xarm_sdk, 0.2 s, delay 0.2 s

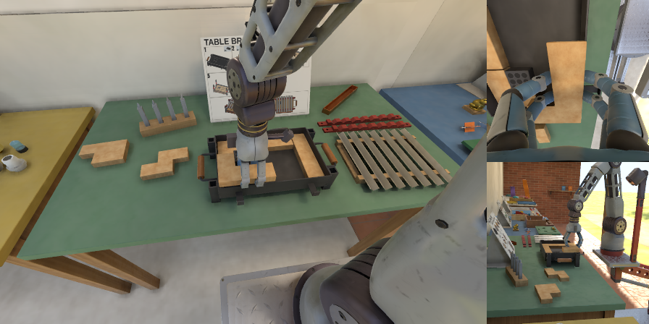R 614 122 98, 1 2 -100, -100 0 -1, 41, tips 18 -28 146, 18 29 146, -18 29 146, -18 -28 146. Base. Camera 308 179 503, 65 -9 -76, -14 -99 0
arm.set_servo_cartesian([614.1, 121.8, 97.8, -179.6, 1.0, -90.3])
arm.set_gripper_position(278)
arm.move_thumb(18.4, -28.3, 145.7)
arm.move_index(18.4, 28.9, 145.9)
arm.move_middle(-18.4, 29.0, 146.0)
arm.move_ring(-18.4, -28.3, 145.9)
base.move(0.0, 0.0, 0.0)

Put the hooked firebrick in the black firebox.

arm.set_servo_cartesian([614.1, 122.9, 94.3, -179.6, 1.1, -90.3])
arm.set_gripper_position(177)
arm.move_thumb(18.4, -5.8, 137.4)
arm.move_index(18.4, -3.9, 132.6)
arm.move_middle(-18.4, -3.8, 132.1)
arm.move_ring(-18.4, 4.5, 132.0)
